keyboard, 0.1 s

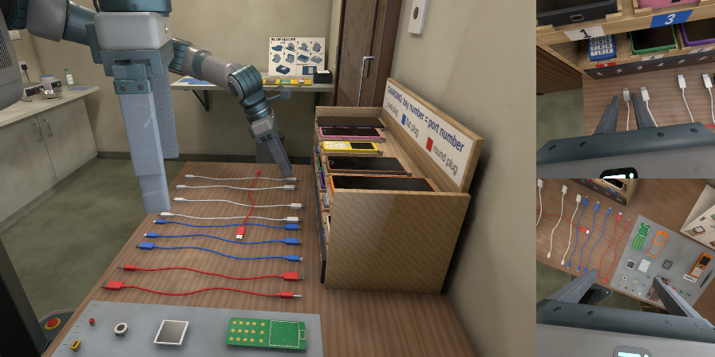R -124 163 346, 0 100 0, 18 0 -98, 128. L 51 382 814, 42 91 -3, -8 0 -100, 30. Camera 416, 0 45 89, 100 0 0

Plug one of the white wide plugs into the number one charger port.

L> d1 f2
